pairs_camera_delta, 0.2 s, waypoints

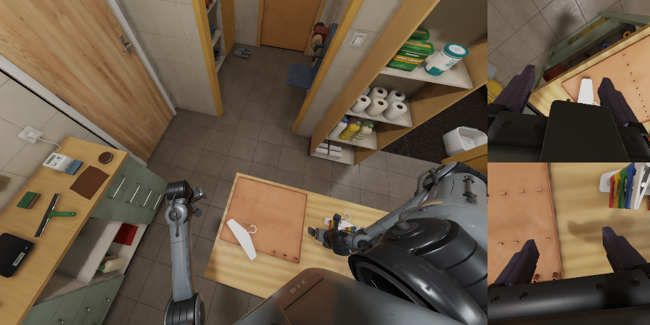R 378 344 802, 9 23 97, 98 15 -13, 92. L -232 186 767, 0 41 91, 86 -46 21, 94. Base. Camera 1042, 0 -41 -91

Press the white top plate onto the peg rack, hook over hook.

R: position x=-61 y=+12 z=+5 rotation rx=-2.5 ry=-2.6 rz=-7.1 | L: position x=+0 y=+0 z=+0 | base forward=+0 left=+0 turn_left=+0.1
